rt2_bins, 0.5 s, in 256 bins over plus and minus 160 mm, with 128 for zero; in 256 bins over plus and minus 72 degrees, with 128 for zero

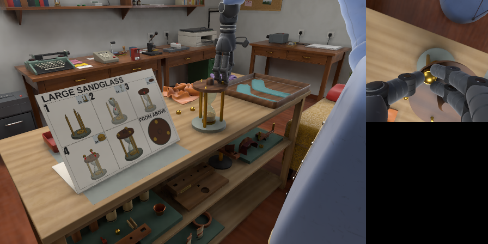R 595 -237 215, 0 0 -100, -25 97 0, 8, tips 0 -15 175, 15 15 177, -15 16 177. Base. Camera 24 578 493, 63 -64 -44, -71 -70 -1

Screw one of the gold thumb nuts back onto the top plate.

0 128 128 129 128 128 128 234 128 112 134 128 139 132 128 143 134 128 128 128
